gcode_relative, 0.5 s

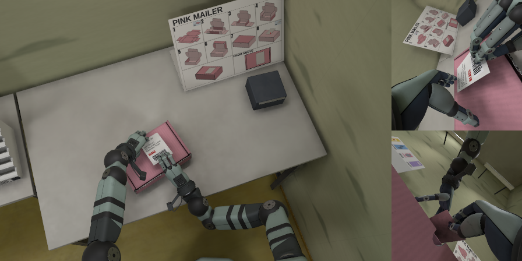R 600 -83 910, 97 6 -25, 24 16 96, 0, tips 13 35 104, 18 42 105, 4 42 105, -11 39 101. L 665 -29 892, 5 6 -100, -61 79 2, 81, tips 12 10 103, 18 -89 104, 3 -89 105, -11 -90 102. Base. Camera 258 -30 2143, 29 -15 -95, -46 -89 0

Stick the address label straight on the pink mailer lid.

T1 G91 G1 X0.3 Y-0.1 Z0.0
T2 G91 G1 X-2.5 Y-0.3 Z-3.8
